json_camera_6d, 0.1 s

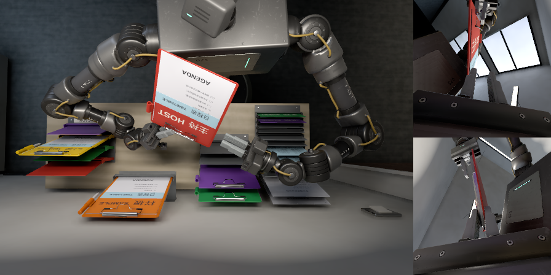R -120 -26 918, 76 -16 -63, 35 -72 60, 12. L 61 10 810, -89 -45 4, -35 63 -69, 22. Base. Camera 2106, -1 -4 -100
{"right": {"position": [-0.120, -0.026, 0.918], "rotation": [0.550, 0.671, 0.497, 0.345, -0.725, 0.596], "gripper": 0.012}, "left": {"position": [0.061, 0.010, 0.810], "rotation": [-0.284, 0.633, 0.720, -0.352, 0.630, -0.693], "gripper": 0.022}, "base": [0.000, 0.000, 0.000]}

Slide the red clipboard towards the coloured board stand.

{"right": {"position": [-0.120, -0.026, 0.917], "rotation": [0.553, 0.668, 0.497, 0.349, -0.728, 0.590], "gripper": 0.000}, "left": {"position": [0.069, -0.008, 0.810], "rotation": [-0.213, 0.568, 0.795, -0.347, 0.717, -0.605], "gripper": 0.022}, "base": [0.000, 0.000, 0.000]}
